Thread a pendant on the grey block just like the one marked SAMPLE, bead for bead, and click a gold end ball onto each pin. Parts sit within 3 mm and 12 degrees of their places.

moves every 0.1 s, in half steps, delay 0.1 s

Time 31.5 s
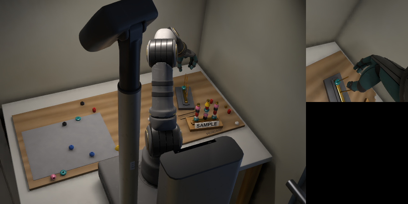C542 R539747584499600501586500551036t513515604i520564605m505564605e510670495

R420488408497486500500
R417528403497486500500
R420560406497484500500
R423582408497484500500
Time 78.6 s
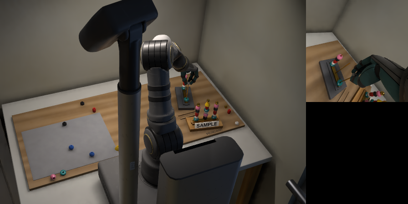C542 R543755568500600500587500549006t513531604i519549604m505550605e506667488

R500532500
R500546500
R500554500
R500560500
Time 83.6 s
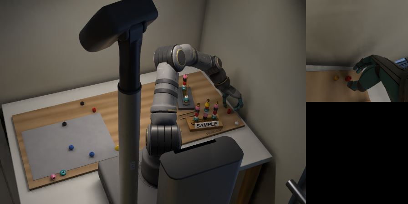C542 R589779557499600500593501464024t512521604i520558605m506558605e517690516

R497534500t500504500i500496500m500497500
Rt501504499i500498499m500499499
Rt500500501i500498500m500498500
R500502500t500503500i500496500m500496500
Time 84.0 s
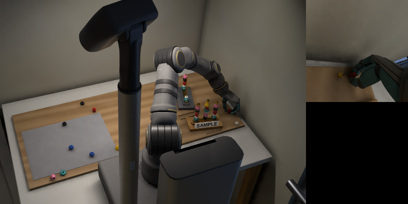C542 R588783557499600500593501464012t513527604i520552605m506552605e517692517

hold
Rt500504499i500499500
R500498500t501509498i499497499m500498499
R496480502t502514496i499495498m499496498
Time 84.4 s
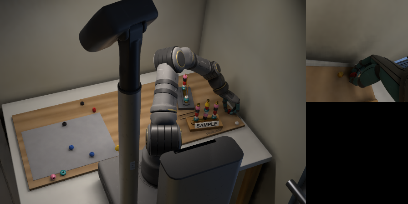C542 R589783557499600500593501464008t512529604i520551605m506549605e517692517

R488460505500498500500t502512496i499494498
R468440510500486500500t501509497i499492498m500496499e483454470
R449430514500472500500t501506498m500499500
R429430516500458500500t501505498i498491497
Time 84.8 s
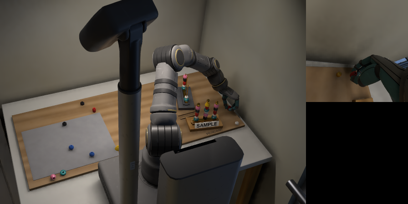C542 R585776558499600501595501469004t512532604i521551606m505546604e515687514

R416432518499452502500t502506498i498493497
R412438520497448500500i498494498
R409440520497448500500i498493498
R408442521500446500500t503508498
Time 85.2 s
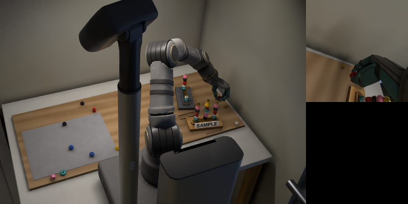C542 R572766561499600500600501494005t512531604i520551606m505546604e509677505

R408442519500446500500i498491497
R409442520500446500500m500499500
R409442520499448502500t503507498i499493498
R408444521499448502500t503506498m501500500
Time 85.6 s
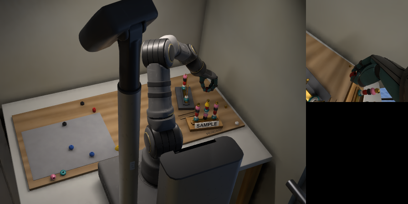C542 R559757564500600500597500523004t512531604i520551606m505546604e506670494

R409448520499450502500t503505499i499494498m500501501
R419464518500456500500t502504499m500502501
R436480514500466500500t502503499i499494498
R460494510t502503499i499495498
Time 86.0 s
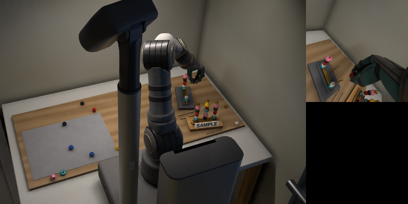C542 R546751567500600500589500545006t512530604i520551606m505547605e507666486

Rt502502500i499496499
R493500502t502503499m500500499
Rt502506498i499495498m500499499
Rt501506498i499495498
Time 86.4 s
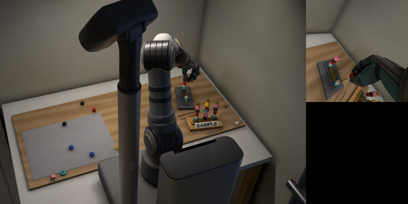C542 R543751567500600499587501549007t513529604i520550606m505547604e507666486

Rt501506498i499494498m500499500
R499500502t501509497i499492497m500497499
R496508499502500501500t502511497
R493516499503500503500i498491497m500497499
